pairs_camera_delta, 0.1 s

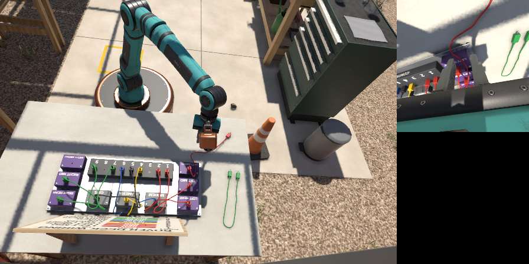R 18 39 1060, -17 76 63, 98 18 4, 28. Camera 1889, 14 -51 -85

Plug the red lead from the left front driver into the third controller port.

position x=+61 y=-26 z=+44 rotation rx=+17.9 ry=+10.8 rz=+9.5 grip=+4
